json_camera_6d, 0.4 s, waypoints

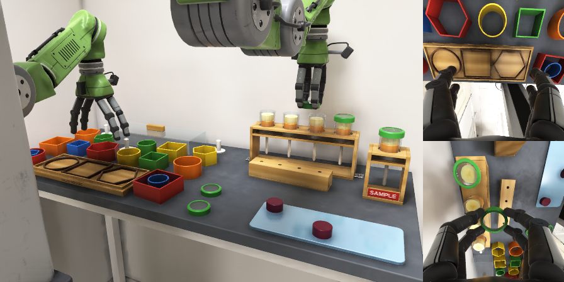R 252 -102 873, 1 95 30, -44 27 -85, 32, tips 19 -22 146, 18 25 146, -18 26 146, -18 -24 146. L -297 -28 903, 2 95 31, 90 12 -43, 126, tips 18 74 147, 18 -74 147, -18 -74 147, -18 74 147. Base. Camera 387, -2 -95 -31
{"right": {"position": [0.252, -0.102, 0.873], "rotation": [0.896, 0.123, -0.427, -0.444, 0.274, -0.853], "gripper": 0.032, "thumb": [0.019, -0.022, 0.146], "index": [0.018, 0.025, 0.146], "middle": [-0.018, 0.026, 0.146], "ring": [-0.018, -0.024, 0.146]}, "left": {"position": [-0.297, -0.028, 0.903], "rotation": [0.441, -0.288, 0.850, 0.897, 0.120, -0.425], "gripper": 0.126, "thumb": [0.018, 0.074, 0.147], "index": [0.018, -0.074, 0.147], "middle": [-0.018, -0.074, 0.147], "ring": [-0.018, 0.074, 0.147]}, "base": [0.000, 0.000, 0.000]}

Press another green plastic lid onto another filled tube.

{"right": {"position": [0.286, -0.099, 0.914], "rotation": [0.893, 0.119, -0.434, -0.449, 0.289, -0.845], "gripper": 0.017, "thumb": [0.019, -0.011, 0.143], "index": [0.018, 0.010, 0.142], "middle": [-0.018, 0.009, 0.142], "ring": [-0.018, -0.009, 0.142]}, "left": {"position": [-0.296, -0.028, 0.904], "rotation": [0.441, -0.288, 0.850, 0.897, 0.120, -0.425], "gripper": 0.126, "thumb": [0.018, 0.074, 0.147], "index": [0.018, -0.074, 0.147], "middle": [-0.018, -0.074, 0.147], "ring": [-0.018, 0.074, 0.147]}, "base": [0.000, 0.000, 0.000]}
